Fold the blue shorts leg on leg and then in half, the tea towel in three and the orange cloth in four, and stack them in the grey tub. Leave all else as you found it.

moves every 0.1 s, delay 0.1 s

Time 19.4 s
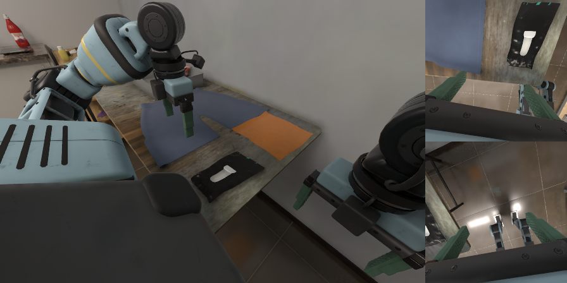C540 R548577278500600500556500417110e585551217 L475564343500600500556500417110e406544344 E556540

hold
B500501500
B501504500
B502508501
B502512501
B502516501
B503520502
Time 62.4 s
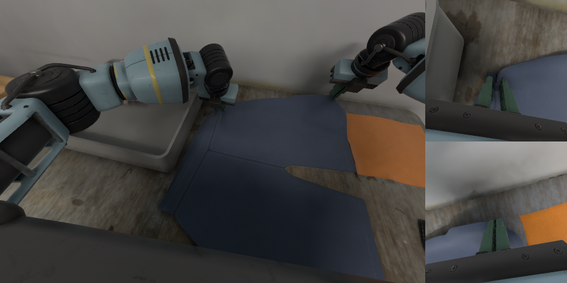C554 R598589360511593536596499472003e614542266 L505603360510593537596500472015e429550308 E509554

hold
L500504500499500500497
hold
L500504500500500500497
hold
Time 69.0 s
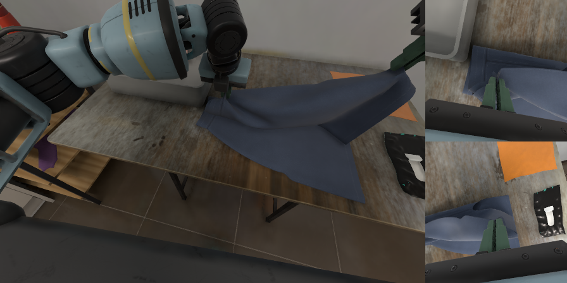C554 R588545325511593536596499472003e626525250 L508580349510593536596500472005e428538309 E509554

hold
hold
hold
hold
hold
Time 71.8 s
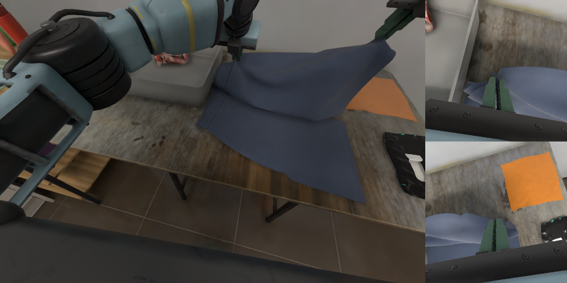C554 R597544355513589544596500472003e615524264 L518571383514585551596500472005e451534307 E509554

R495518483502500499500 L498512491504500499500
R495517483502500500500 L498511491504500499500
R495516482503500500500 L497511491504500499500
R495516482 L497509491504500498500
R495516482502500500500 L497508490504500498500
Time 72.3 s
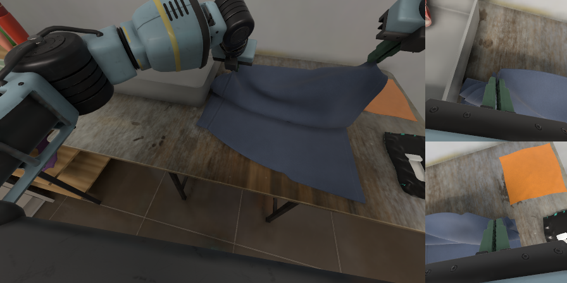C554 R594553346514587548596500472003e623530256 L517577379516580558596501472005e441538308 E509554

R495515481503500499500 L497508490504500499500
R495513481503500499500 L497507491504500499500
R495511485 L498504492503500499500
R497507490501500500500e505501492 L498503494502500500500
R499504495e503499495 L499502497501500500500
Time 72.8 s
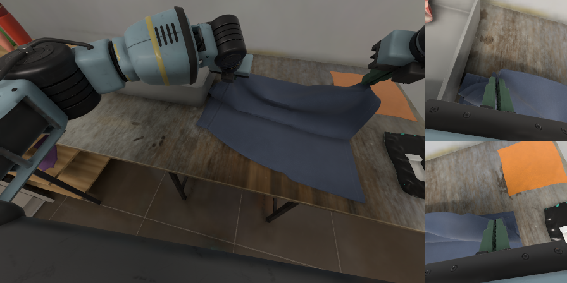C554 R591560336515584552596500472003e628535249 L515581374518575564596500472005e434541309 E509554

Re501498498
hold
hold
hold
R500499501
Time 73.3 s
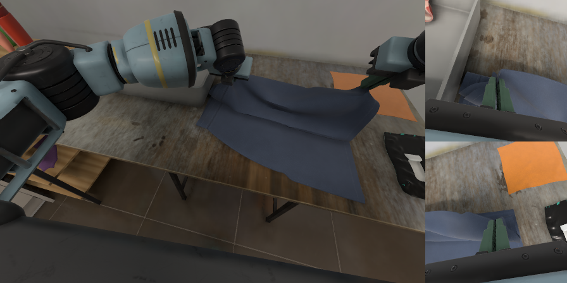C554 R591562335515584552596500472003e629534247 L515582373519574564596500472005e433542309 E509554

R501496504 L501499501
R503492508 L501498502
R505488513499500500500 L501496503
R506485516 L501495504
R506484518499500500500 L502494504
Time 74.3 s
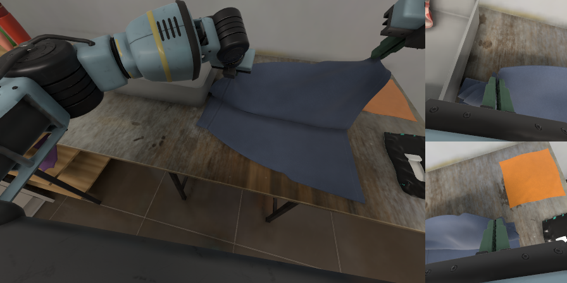C554 R597550349514586549596500472003e622529257 L517578376519574564596500472005e436540309 E509554

R508488520499500500500 L501496503
R508488521499500500500 L502496503
R508490521499500500500 L502497503
R508493520499500500500 L502498502
R507501515499500500500 L502500501501500500500
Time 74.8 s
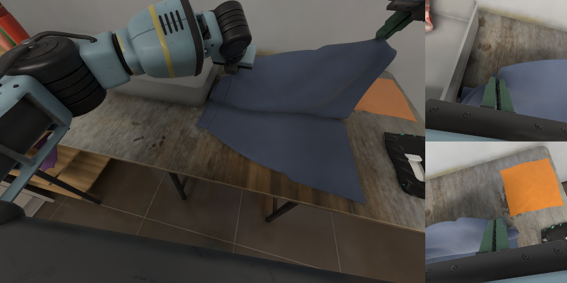C554 R601544359514587547596500472003e614525265 L517576377519574564596500472005e438539309 E509554

R504510508499500500500 L502503499
R502518500 L501506497502500499500
R501522495 L500507496503500499500e496501501
R499521489 L499507495
R497518485501500500500 L499506494502500499500
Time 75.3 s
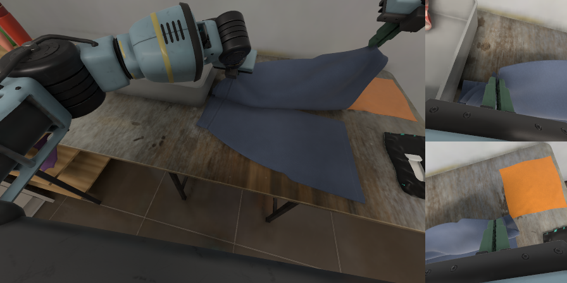C554 R603551362514588545596500472003e613527266 L518578376519572567596500472005e437540309 E509554

R495514481 L498506493502500499500
R494511479502500500500 L498505493502500500500
R493509479502500500500 L498504494
R493508478502500500500 L499504494501500500500
R492507478502500500500 L498504494
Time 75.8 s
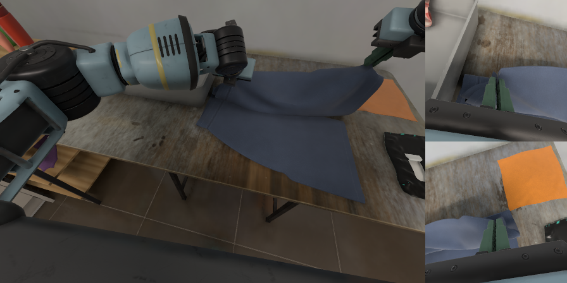C554 R599558351514586549596500472003e621532258 L517581373520570569596500472005e434542309 E509554

R492507478 L498504494501500499500
R493508478501500499500 L498504493
R493510479501500499500 L498504493501500500500
R493512479501500500500 L498504493502500500500
R494512479501500500500 L497504493
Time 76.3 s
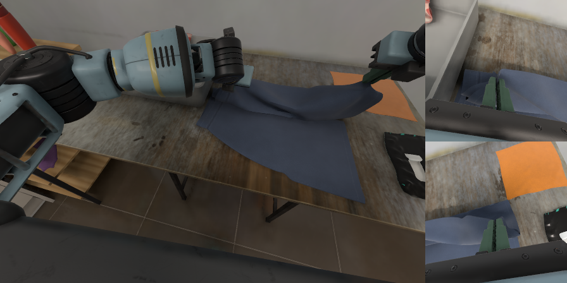C554 R595563340516585551596500472003e628535250 L516583370521568570596500472005e431543309 E509554

R494512478501500500500e510502483 L497504493501499500500
R494512479501500500500 L498504493501500500500
R494513480 L498504492501500499500
R494513481500500500500 L498504492502500499500
R494514481 L498504492e497499500
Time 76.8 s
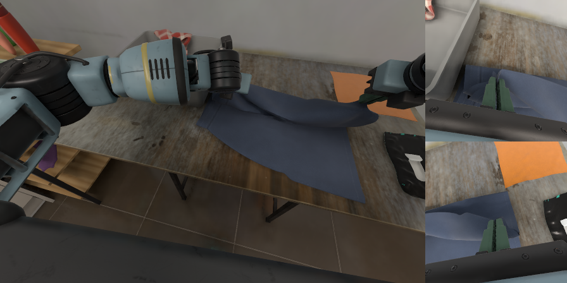C554 R592568329516583553596500472003e632537242 L515585366521567572596500472005e428545309 E509554

R495514480501500500500 L498504491
R494514480 L498503492501500500500
R494514482 L497504492
R495511486 L498503494501500500500
R497508490 L499502496
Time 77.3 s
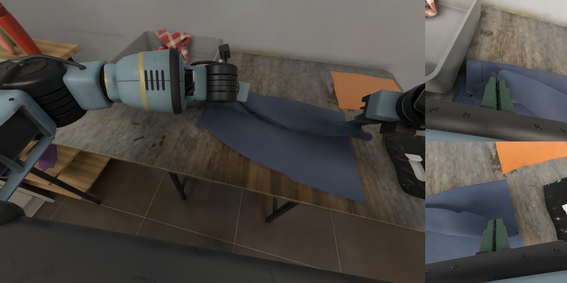C554 R589577318516583554596500472003e635540236 L514587361521565573596500472005e426546308 E509554

R499504495
hold
L499500500
R500500500
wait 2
R499502497 L500501498
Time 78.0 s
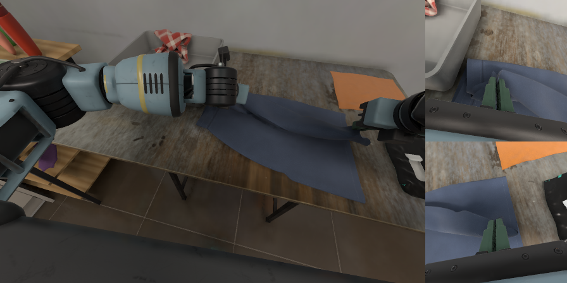C554 R588578316516583554596500472003e635541234 L513588360521564573596501472005e426546308 E509554

R497505493 L499502496
R496509488499500500500 L498504494501500499500
R495511485 L498504493
R495511484498500500500 L498505492501500500500
R495511484498500501500 L498505491501500500500
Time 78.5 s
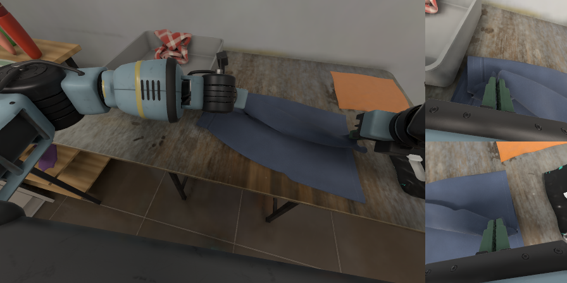C554 R586582311516583553596500472003e636542232 L513589358522563574596500472005e424548308 E509554

R495511483498500501500 L498505491
R494511483498500501500 L497504491502500500500
R494511484497500500500 L497504491
R495511484497500500500 L497504491501500499500
R495511483497500501500 L497504492501499499500e496502499
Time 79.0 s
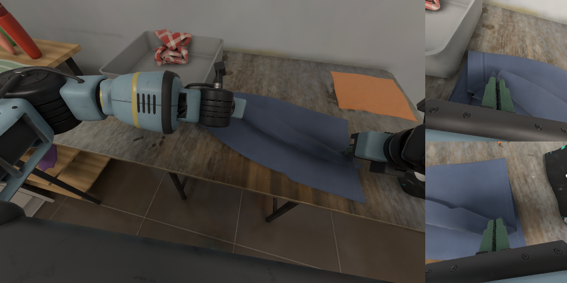C554 R583588302515586549596500471003e637544229 L511592353522562576596500472005e423550308 E509554

R495510483497500501500 L498504491e498500500
R494510483497500501500 L498503491502500500500
R495511483497500501500e501500495 L497503491
R496509486497500501500e501498496 L498503493501500500500
R497506490 L499502495
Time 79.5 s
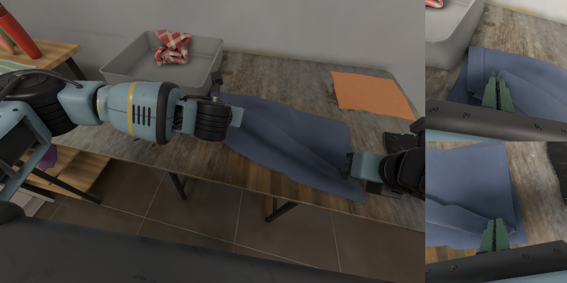C554 R581594293513588545596500471003e638545227 L510594348522559577596500472005e421551307 E509554

R498503495
L500500499
hold
R500500500 L500500500
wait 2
R501494503 L500497502
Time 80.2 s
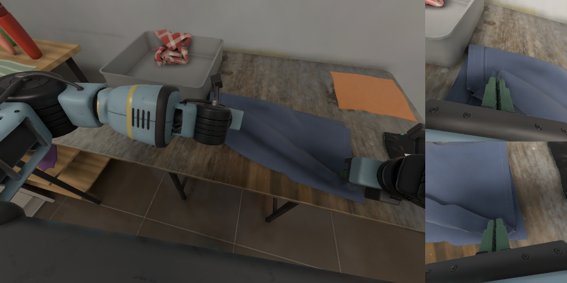C554 R580595291513589544596500471003e638545226 L510594347522559577596500472005e421552307 E509554

R502488507 L501495504
R504481512 L502493507
R505478515 L503492509
R505476516 L503492510499500500500
R505476517501500500500 L502492509
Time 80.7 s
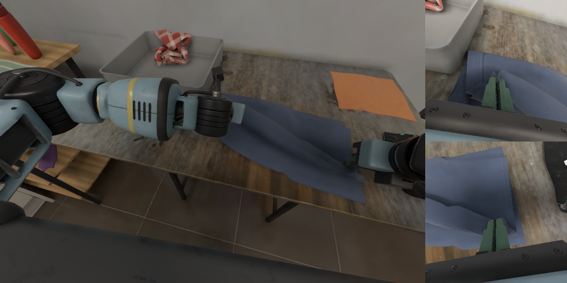C554 R582587297513589543596500471003e637543228 L511591350522559577596500472005e421550308 E509554

R505476518 L502492510499500500500
R505476518 L503492510499500500500
R505477519 L503492510499500500500
R506478519501500499500 L503492510499500501500
R507479520 L503492511498500501500
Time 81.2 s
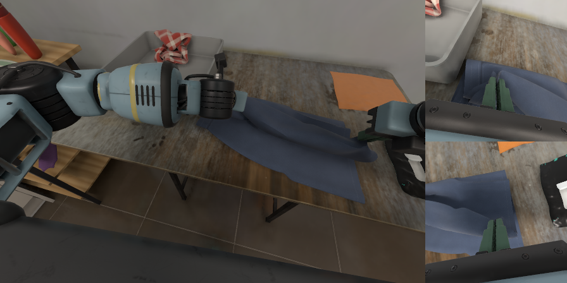C554 R584574307513589544596500471003e636539233 L512587356522561576596500472005e423548308 E509554

R507480520e496490510 L503492510e504491501
R507481521 L503493510499500500500
R507481522 L502493510499500500500
R507482523 L503494511498500500500
R507483523 L503494511
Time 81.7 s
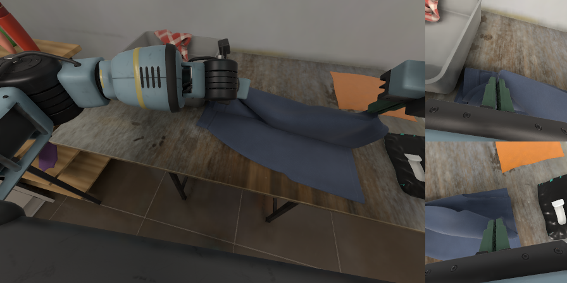C554 R588564318514588545596500471003e633535239 L514583361522564574596500472005e425545309 E509554

R507485524 L503494510499500501500
R507486524 L503494510498500501500
R507487525 L503494510
R507487526 L502494510498500500500
R508487526 L502495510
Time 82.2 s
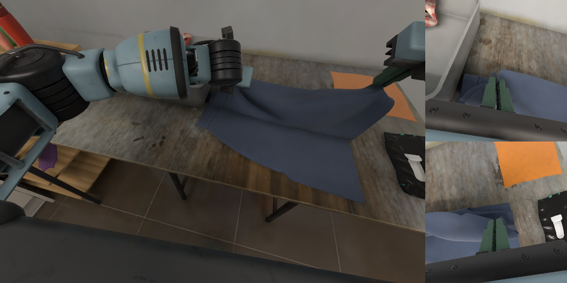C554 R592557330514588545596500471003e629532247 L515580366521566572596500472005e428543309 E509554

R508488526 L503495511498500501500
R508488526 L503495511498500501500
R508488526 L503495510498500500500e509493501
R508489526 L503495510498500500500
R509489526 L503495510
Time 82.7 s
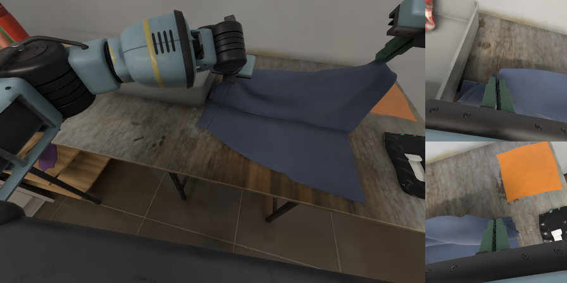C554 R597549345513589545596500471003e623529256 L517577372520569569596500472005e432540309 E509554

R509489526 L502495510498500501500
R508491525 L502496509
R507495522 L503497508499500500500
R506501518 L502501506499500500500
R503512508 L500506502
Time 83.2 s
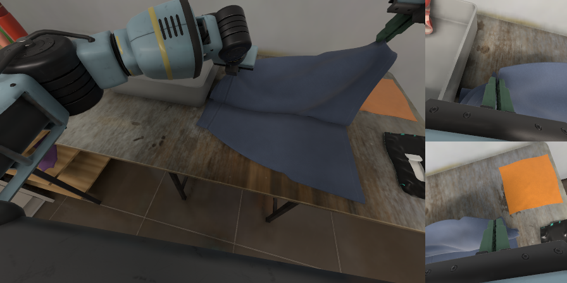C554 R601545358514588545596500471003e614526265 L518575377520571567596500472005e437539309 E509554

R501523498501500500500e509509494 L500510497501500500500
R499525489 L499511494502500500500
R496521482502500500500 L498510492502500500500
R494516478502500499500 L497507491502500499500
R493514475502499499500 L497506491502499499500
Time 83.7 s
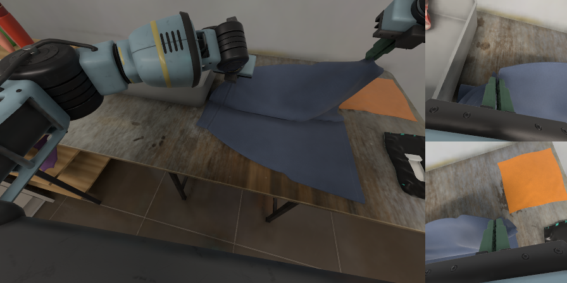C554 R600556354514587547596500471003e619530261 L518580375520570569596500472005e435541309 E509554

R492512474503499500500 L497506491502499500500
R492511474503500500500 L497505491502500500500
R492511475 L497505491
R492512476501500500500 L497505491502500499500e493500500
R493515476 L497506490
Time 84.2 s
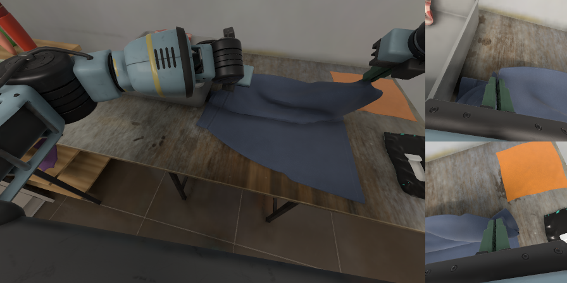C554 R596562341515585551596500472003e627535250 L516583370521567571596500472005e431544309 E509554

R493516475500500500500 L497505490502500500500
R492516476 L498506491502500500500
R492517477500500499500 L498506491502500499500
R493517477501500500500 L497505491502500499500
R493517477 L497505491502500499500
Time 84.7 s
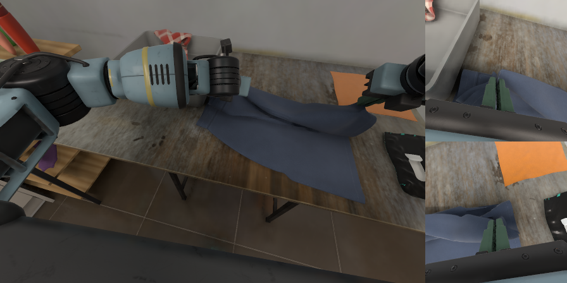C554 R592571328516584552596499472003e632539242 L515586365521564574596500472005e428545309 E509554

R493517477500500500500 L498505491502500500500
R493518478e505502488 L497506491502500500500
R493518478 L497506492
R493518478 L498507492502500499500
R493520478 L498507492
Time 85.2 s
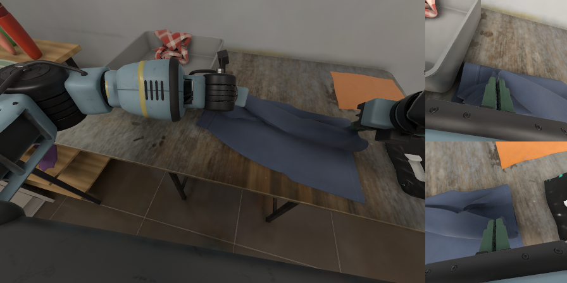C554 R588581316516584553596500472003e635541235 L513589360522561576596500472005e425548308 E509554

R494521480 L497507492
R494520480 L497507492501500500500
R494520481 L498507492502500500500
R495517485 L499506494
R497512490 L499504496
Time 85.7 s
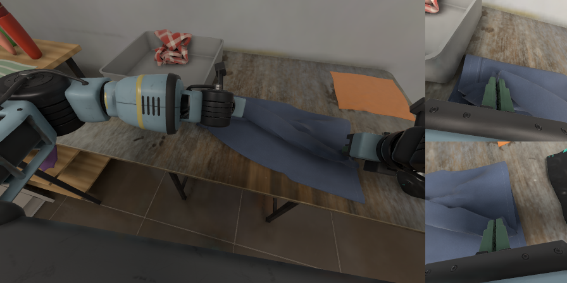C554 R585590306516584553596500471003e637545229 L512593356522559577596500472005e423551308 E509554

R498505495 Le499499500
hold
R500500500
hold
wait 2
R500500500500500500514 L500500500500500500514
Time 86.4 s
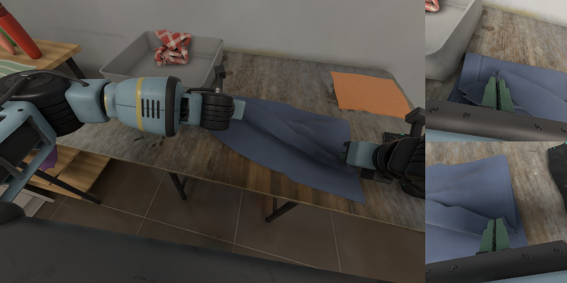C554 R584594303516584552596500472003e637546228 L512594355522559578596501472005e423551308 E509554

R500500500500500500505 L500500500500500500503
R500500500500500500509 L499500500500500500503
R500500499499500500500 L498500500
R500500498499500500510 L498500499500500500518
R500499498499500501500 L498500498
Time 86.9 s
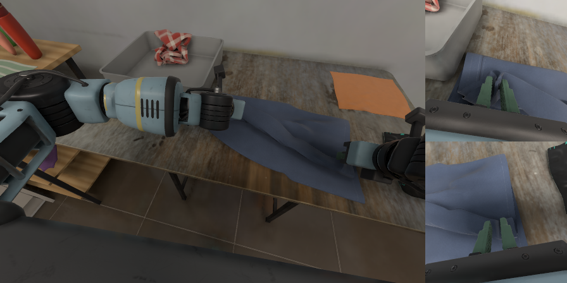C554 R584594303516584552596500471017e637546228 L511594355522559578596501472017e423551308 E509554

R500499496498500501511 L497499496500500500510
R499498494497500501500 L497498494
R498496490495500501509 L496496491498500500509
R497494485493500502500 L495493486495500501500e496490501
R496492482492500503506 L493491482493500502506
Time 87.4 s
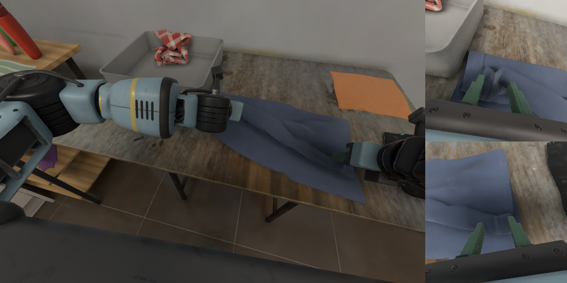C554 R583593300514587548596500472047e637545227 L510593353522560577596500472047e421551307 E509554

R496491481491500503500 L492490480493500502500
R496489483490500502503 L493489481492500502503
R497488485490500502500e500491502 L494488482491500503500
R498487487490500503500e500490501 L494486483490500503500
R498486488490500503500 L495485483489500503500
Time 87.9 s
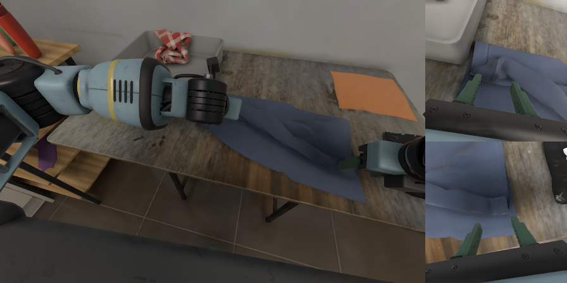C554 R581587291510594533596500472056e638541227 L506587343520571568596500472056e418545307 E509554

R498484489491500503503 L496483485489499503503
R499483491491500502500 L496483486488499504500
R499484493492500502500 L497484489489500504500
R499488495494500502500 L498488492492500502500
R500493497496500501500 L499493495495500501500
